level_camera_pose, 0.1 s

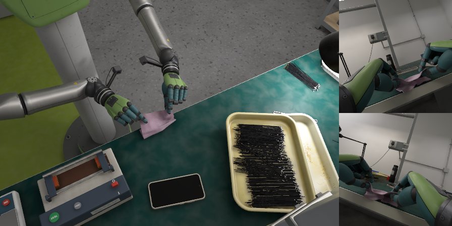R -73 743 436, 74 56 -37, 29 -77 -57, 0, tips 15 37 124, 18 50 125, 6 45 63, -11 43 56, -22 42 51. L 10 743 481, -9 56 -82, -30 77 56, 0, tips 15 -40 125, 16 -61 126, 7 -43 74, -10 -40 66, -21 -39 59. Camera 783, 2 85 53, 100 -2 0
R482686359574556463529423443000t500500500i500500500m500500500r500500500l500500500 L503686370491556418470577556000t500500500i500500500m500500500r500500500l500500500

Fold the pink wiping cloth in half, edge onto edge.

Rt501509497i501488495m500500501 Lt500494500i501506500
